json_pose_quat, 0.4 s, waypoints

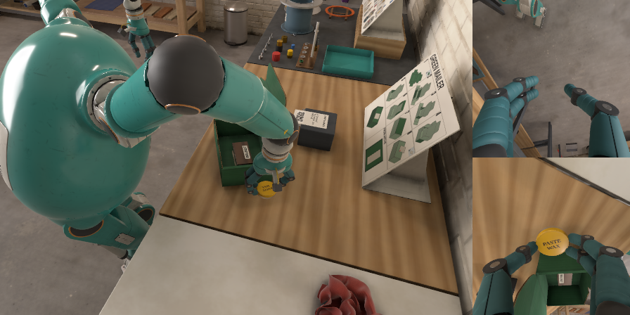R 309 -408 97, 9 17 -98, -89 46 0, 44, tips 0 -29 145, 12 34 146, -12 30 146. L 293 341 144, 0 0 -100, -33 94 0, 40, tips 0 29 146, 12 -28 147, -12 -28 146. Base. Camera -82 -819 742, 41 59 -70, 82 -57 1
{"right": {"position": [0.309, -0.408, 0.097], "rotation": [0.081, -0.516, 0.852, 0.048], "gripper": 0.044, "thumb": [0.000, -0.029, 0.145], "index": [0.012, 0.034, 0.146], "middle": [-0.012, 0.030, 0.146]}, "left": {"position": [0.293, 0.341, 0.144], "rotation": [0.001, 0.166, -0.986, -0.001], "gripper": 0.040, "thumb": [0.000, 0.029, 0.146], "index": [0.012, -0.028, 0.147], "middle": [-0.012, -0.028, 0.146]}, "base": [0.000, 0.000, 0.000]}

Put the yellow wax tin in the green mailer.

{"right": {"position": [0.304, -0.344, 0.113], "rotation": [0.079, -0.529, 0.844, 0.051], "gripper": 0.030, "thumb": [0.000, -0.020, 0.143], "index": [0.012, 0.028, 0.145], "middle": [-0.012, 0.021, 0.144]}, "base": [0.000, 0.000, 0.001]}
